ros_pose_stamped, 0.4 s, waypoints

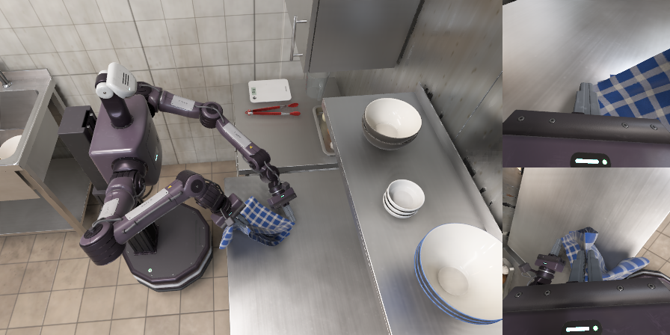R 465 -350 1069, 51 -5 -86, -74 -53 -41, 4. L 668 -246 866, 39 -74 -54, -88 -47 0, 0. Camera 463 -913 2172, 3 59 -81, 100 -8 -2
right_pose: {position: {x: 0.4648, y: -0.3497, z: 1.0686}, orientation: {x: -0.841, y: 0.471, z: -0.245, w: 0.105}}
right_gripper: {position: 0.0041}
left_pose: {position: {x: 0.6680, y: -0.2458, z: 0.8664}, orientation: {x: 0.753, y: -0.451, z: 0.410, w: 0.248}}
left_gripper: {position: 0.0000}

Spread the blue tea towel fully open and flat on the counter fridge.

right_pose: {position: {x: 0.4653, y: -0.3498, z: 1.0202}, orientation: {x: -0.841, y: 0.472, z: -0.244, w: 0.105}}
right_gripper: {position: 0.0000}
left_pose: {position: {x: 0.6781, y: -0.2293, z: 0.8622}, orientation: {x: 0.754, y: -0.451, z: 0.406, w: 0.250}}
